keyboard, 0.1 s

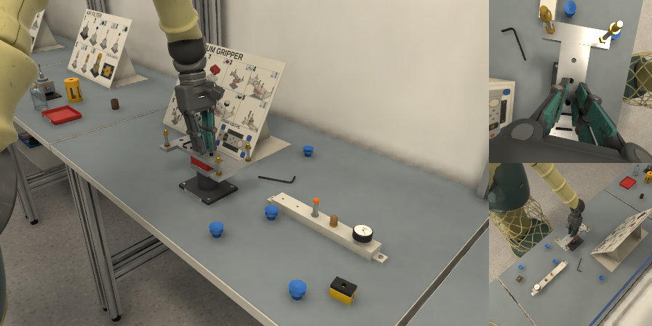R -102 447 906, 12 98 -17, -81 0 -59, 16. Camera 576, 0 48 87, 100 1 0

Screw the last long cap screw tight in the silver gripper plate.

> d2 w2 q12
